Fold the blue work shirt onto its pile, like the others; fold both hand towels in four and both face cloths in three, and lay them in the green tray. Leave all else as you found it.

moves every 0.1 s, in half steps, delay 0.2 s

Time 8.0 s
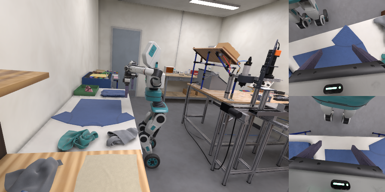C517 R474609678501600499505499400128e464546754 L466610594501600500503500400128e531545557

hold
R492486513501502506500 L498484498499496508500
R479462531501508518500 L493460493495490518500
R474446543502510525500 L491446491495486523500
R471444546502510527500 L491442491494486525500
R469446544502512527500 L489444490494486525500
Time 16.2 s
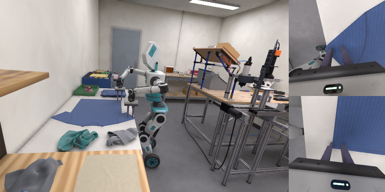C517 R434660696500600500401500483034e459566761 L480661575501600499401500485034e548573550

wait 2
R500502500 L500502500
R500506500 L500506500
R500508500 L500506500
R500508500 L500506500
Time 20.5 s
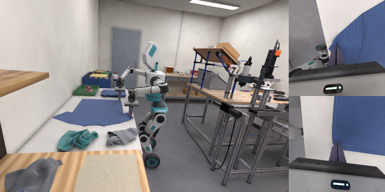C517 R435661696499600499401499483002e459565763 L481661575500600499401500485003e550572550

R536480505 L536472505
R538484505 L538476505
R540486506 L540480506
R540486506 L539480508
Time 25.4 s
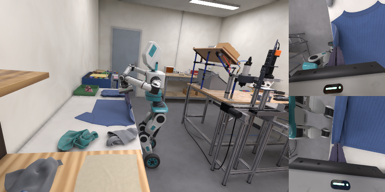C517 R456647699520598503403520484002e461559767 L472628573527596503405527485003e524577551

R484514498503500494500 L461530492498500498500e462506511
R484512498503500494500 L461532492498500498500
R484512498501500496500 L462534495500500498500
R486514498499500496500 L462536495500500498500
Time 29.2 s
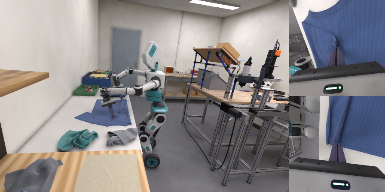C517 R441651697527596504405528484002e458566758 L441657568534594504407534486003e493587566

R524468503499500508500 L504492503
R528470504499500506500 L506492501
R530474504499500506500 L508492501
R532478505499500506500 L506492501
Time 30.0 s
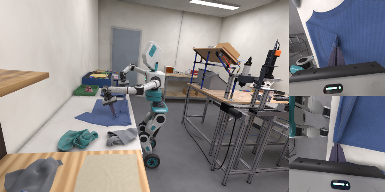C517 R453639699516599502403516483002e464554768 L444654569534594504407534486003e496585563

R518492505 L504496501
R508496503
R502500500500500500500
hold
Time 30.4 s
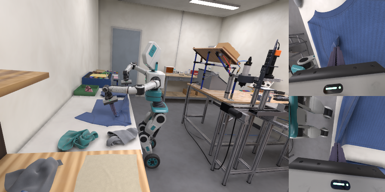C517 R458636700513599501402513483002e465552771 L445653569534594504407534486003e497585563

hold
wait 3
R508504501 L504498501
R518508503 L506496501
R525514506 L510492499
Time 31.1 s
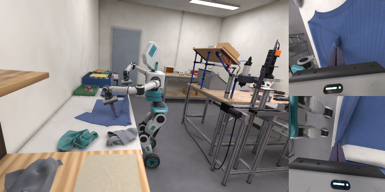C517 R458637700513599501402513483002e465552771 L445653569534594504407534486003e497585562

R527516506 L512490502
R530518504 L512492502
R528520504 L512492502
R525522506 L512492502
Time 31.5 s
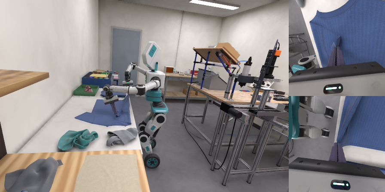C517 R464640701513599501402513483002e465553772 L447651569534594504407534486003e500584561

R523522505 L512492502
R514522502500500498500 L508496501
R502520500503500494500 L502500500502502500500
R484512498503500494500 L496506499
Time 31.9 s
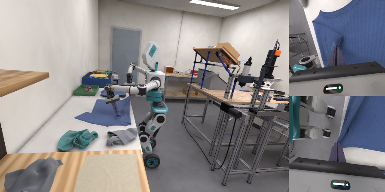C517 R469645702513599501402513483002e464555772 L450650569534594504407534486003e502584560

R470504496501500494500 L494508499
R466502495501500494500e495502491 L492510499
R466502495501500496500e494504487 L492510499
R469504493501500496500e494510489 L492512499
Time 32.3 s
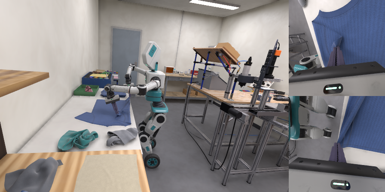C517 R465647701518598502403518483002e463557770 L449651569534594505407534487003e501584560

R471506494501500492500 L492512499
R470510496501500492500 L490512499
R470514496501500492500 L490512499
R472518496501500492500 L492512499
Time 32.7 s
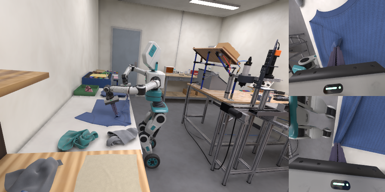C517 R458648700523597503404523483002e461561767 L447653569534594505407534487003e499585562

R474520496501500492500 L492512497
R476522497501500492500 L492510499
R478522497503500494500 L492510499
R484518498501500496500 L494510499
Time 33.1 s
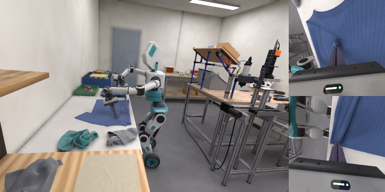C517 R452652699529595504406530484002e459566762 L445656569534594505407534487003e497586563

R490512499501500496500 L496508497
R494506499
hold
hold
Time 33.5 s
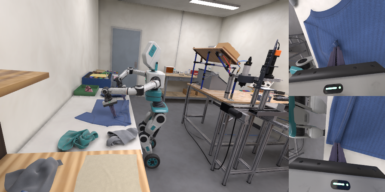C517 R449656698533594505407533484002e458569759 L444658568534594505407534487003e496587564

hold
R496500499 L498500500
R490500499 L496500499
R486502498 L494502499
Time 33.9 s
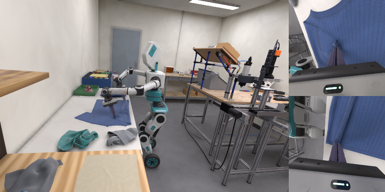C517 R449656698533594505407533484002e458569759 L444658568534594505407534487003e496587564

R484504496 L494502499498498500500
R484502496 L496502499
R484502498 L496500499
R486502498 L496500499
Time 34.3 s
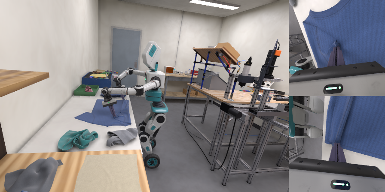C517 R446656698533594505407533484002e458570757 L443658568534594504407534486003e495587564

R490500499 L496502499
R494500499
R498500500
L500500500
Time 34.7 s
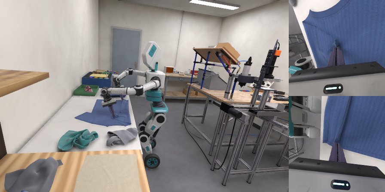C517 R443656697533594505407533484002e458571756 L442658568534594504407534486003e494587565

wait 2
R496502499
R490502499
R486504498
R484504498498500500500
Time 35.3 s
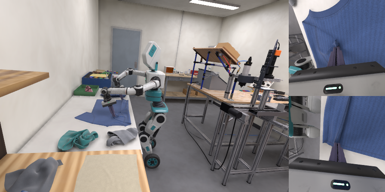C517 R442657697533594505407533484002e458571755 L442658568534594504407534486003e494587565

R488504498
R492502499
hold
hold
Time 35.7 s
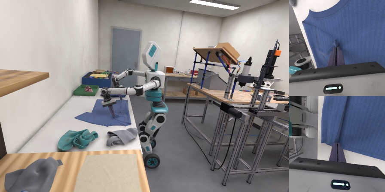C517 R440657697533594504407533483002e457572754 L442658568534594504407534486003e494587565

hold
hold
R500500500500500500528 L500500500500500498527
hold
L500500500500500500500
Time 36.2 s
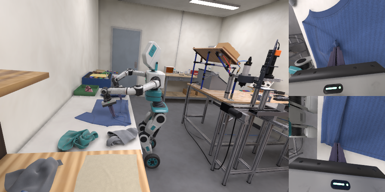C517 R439657697533594504407533483002e457572754 L442658568534594504407535486003e494587565

hold
hold
hold
hold
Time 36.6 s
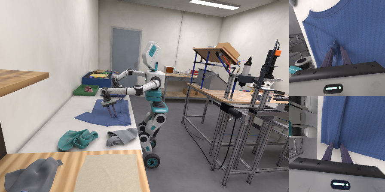C517 R439657697533594504407533484030e457572754 L442658568534594504407535486030e494587565

hold
R498498500 L498498500
R490486499502500502500 L490486499499500504500
R482470497501500506500 L482468497499500508500
R476452497498500512500 L479450495498500512500
R472438498497500518500 L478438497498500516500
R466434495497500524500 L480432499497500522500e527466478
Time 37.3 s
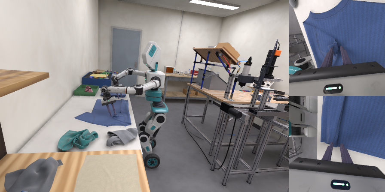C517 R436651696528596504406529484030e458568754 L439652567529596504406529485030e494584564

R460436494496500526500e512448514 L480432499496500526500
R456438494497500524500e513450508 L482434499496500526500
R454442493497500524500 L486440502497500524500
R462456495497500520500 L490454501497500518500
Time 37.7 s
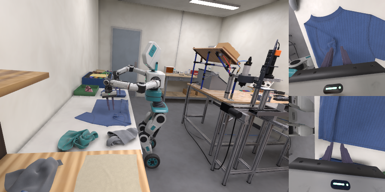C517 R427636695510599501402510483030e460557757 L434637567511599500402511485030e501578560

R472472496498500514500 L494468501498500512500
R484488498 L498484502499500506500
R494496499
hold
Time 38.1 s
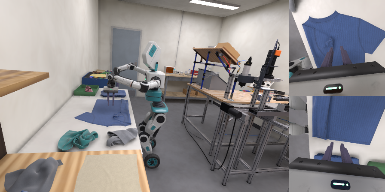C517 R421629694499600500401499483030e461553757 L433629567501600498401501485030e505576558

hold
L514508502500500500505
L530518502
L544528502
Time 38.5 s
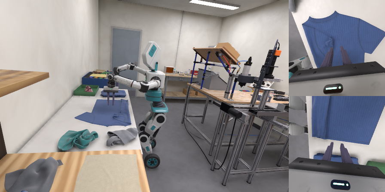C517 R421629694500600500401500483030e461553757 L434630568501600498401500485030e506576557

L550536505
L550542505502502500497
L544548502
L534556503
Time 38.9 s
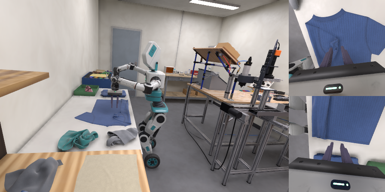C517 R421629694500600500401500483030e461553757 L444637569500600499401500485035e517578553

L522562503
L512564502
L506562501
L502550500
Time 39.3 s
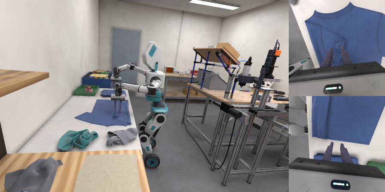C517 R421629694500600500401500483030e461553757 L449651569500600499401500486032e522581551

L502534500
L500516500
hold
L500500500
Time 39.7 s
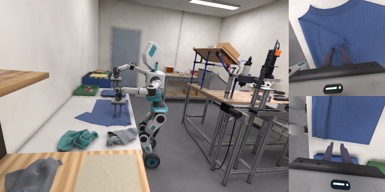C517 R421629694500600500401500483030e461553757 L450659569500600499401500486032e522582552

hold
L500500500500500500492
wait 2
L500500500500500500492
hold
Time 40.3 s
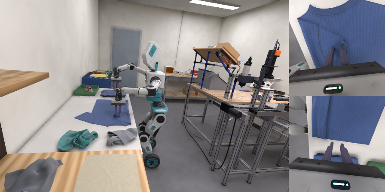C517 R421629694500600500401500483030e461553757 L450659569500600499401500486024e522582552

L500500500500500500493
hold
L500500500500500500497
hold
